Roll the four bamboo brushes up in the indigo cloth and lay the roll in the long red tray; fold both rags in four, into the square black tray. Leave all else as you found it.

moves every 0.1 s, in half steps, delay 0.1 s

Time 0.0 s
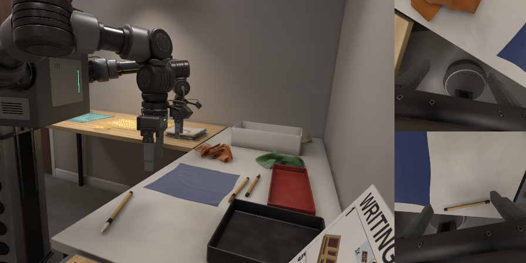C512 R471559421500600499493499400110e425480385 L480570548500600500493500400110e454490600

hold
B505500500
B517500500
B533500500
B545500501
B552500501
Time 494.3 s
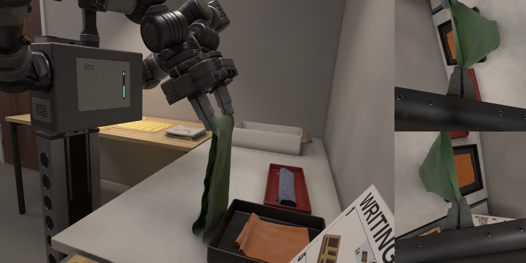C512 R510527389551586494580450468002e418461372 L520524417536585461447553566002e509453502

R545514480496502491500e519514507 L541512483496500491500
R541512483496500491500 L541510483498500492500
R538510483495500492500 L541508487498498492500
R535506484495500492500 L539506486497498493500
R533506485497502493500 L533504487497500493500
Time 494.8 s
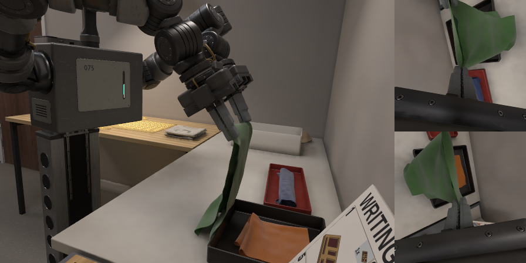C512 R520531384557582491577444469002e423465373 L531527413542581459451558565002e511457500

R532506486497500493500 L533506487497500493500
R532504486497500493500 L533506487498500492500
R532504486497500493500 L532504486498500492500
R532502486498500492500 L530504485497500493500
R531502488497500493500 L531504488497500493500
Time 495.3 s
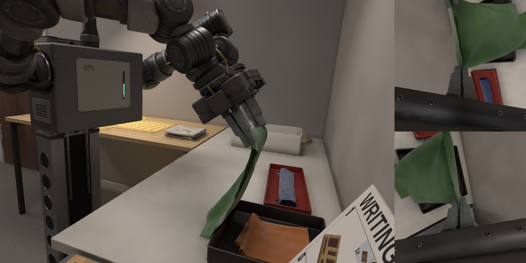C512 R529532381561579490574439470002e427469375 L539528409546577457454562563002e511461498

R531502488497500493500 L531504488497500493500
R531504488497500493500 L531502488497500493500
R529504487497500493500 L528502489497500493500
R526502488497500493500 L528502489497500493500
R525502489497500493500 L527502490497500493500
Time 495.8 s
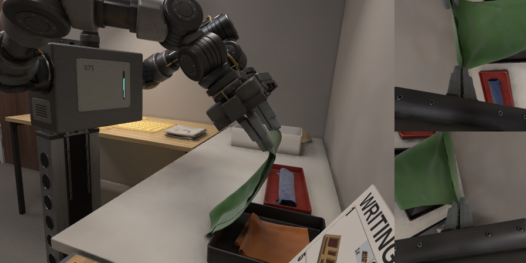C512 R536533378565575488570435472002e431472376 L547529406550574455458566562002e512464497

R527500490497502493500e511506509 L526502492497500493500
R527500490497502493500e513506510 L527502490497500493500
R527500490497500493500e509508508 L527502490497498493500
R526502488497500493500 L525502489497500493500
R526502488497500493500 L525502489497500493500
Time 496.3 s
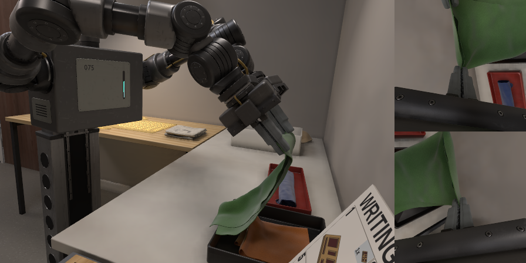C512 R544533375569571486566430473002e434475379 L554530403554570453461570560002e513467495

R525502489497500493500 L527502490498500492500
R525500489497500493500 L524502491497500493500
R525502489497500493500 L522500490497500493500
R522502490497500493500 L521500492499500495500
R519502492499500495500 L519500492499500495500
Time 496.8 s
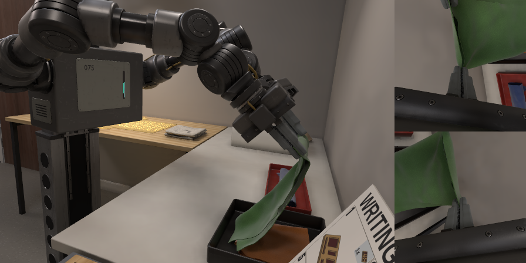C512 R550534372573567484563426475002e438479381 L560531400558566452466574559002e513470493

R513500494499500495500 L515500495
R509500496 L511500497
L505500499498500499500
R501500498
hold
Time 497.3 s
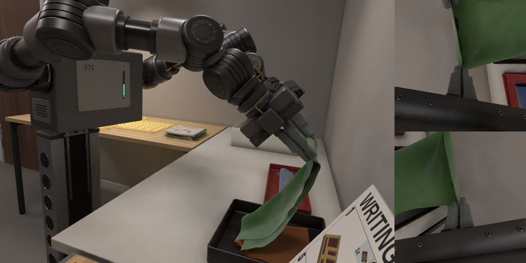C512 R553534371575565484560424476002e439480382 L563531399559564451467575558002e513472493

hold
hold
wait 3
R493492500 L493492500
R487484499501500503500 L486484501502498501500
R482476499 L478476501502498504500
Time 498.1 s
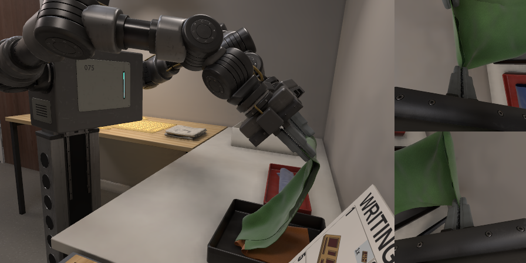C512 R552533371574565484561425475002e438479381 L562530399559564451467575558002e513470493

R479472499502500504500 L476472502502500504500
R477472500501500505500 L474470501502500504500e485472502
R476474502501500505500 L475472503501500505500e486472501
R475472503501500505500 L474470505501500505500
R475474506503500507500 L473472507503500507500
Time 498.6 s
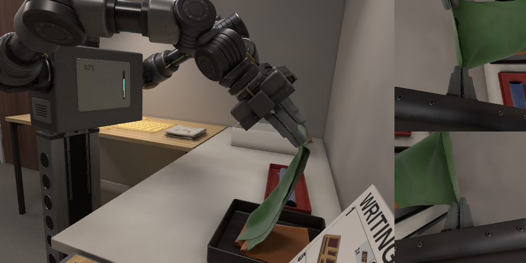C512 R546526371572568485564428474002e434473379 L555522399556567452464572559002e509464493

R480476506 L476474509504500505500
R481476508501500505500 L479476508504500505500
R480476506503500507500 L478476510501500505500
R479476508503500507500 L475476511501500505500
R478478510503500507500 L477478512503500507500
